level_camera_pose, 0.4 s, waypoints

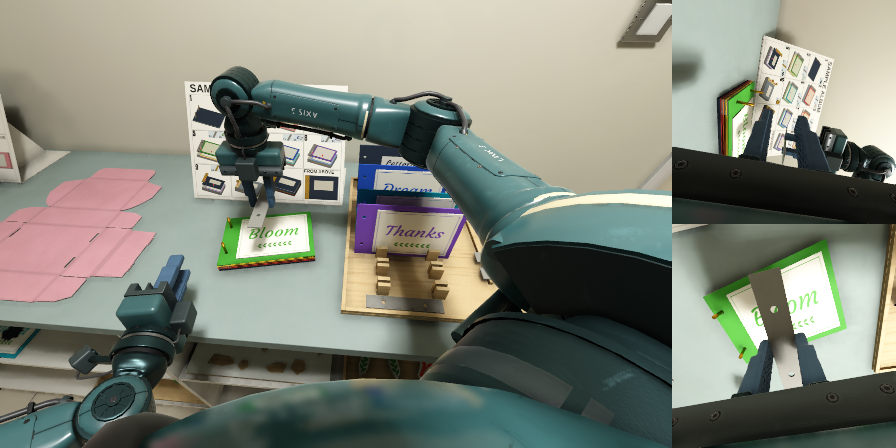R -151 351 434, 0 100 0, 100 0 -3, 27. L -263 370 273, -14 9 99, 5 -99 10, 26. Base. Head -36 44. Camera 485, 0 70 72, 100 0 0
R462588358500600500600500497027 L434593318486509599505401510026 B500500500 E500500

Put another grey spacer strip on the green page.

R446601358499600500599501511017
